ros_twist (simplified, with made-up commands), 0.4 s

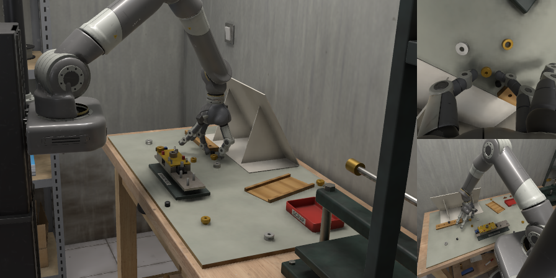R 559 276 46, 0 1 -100, -61 79 0, 37, tips 0 -31 176, 30 122 160, 0 29 178, -30 124 157. Base. Camera 54 -1498 707, 25 91 -32, 97 -25 3

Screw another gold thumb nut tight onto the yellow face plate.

twist: {linear: {x: 0.001, y: 0.001, z: -0.019}, angular: {x: 0.00, y: 0.00, z: 0.00}}
gripper: {position: 0.037}
thumb: {thumb_x: 0.000, thumb_y: 0.000, thumb_z: 0.000}
index: {index_x: 0.000, index_y: 0.000, index_z: 0.000}
middle: {middle_x: 0.000, middle_y: 0.000, middle_z: 0.000}
ring: {ring_x: 0.000, ring_y: 0.000, ring_z: 0.000}
cmd_vel: {linear: {x: 0.000, y: 0.000}, angular: {z: 0.000}}
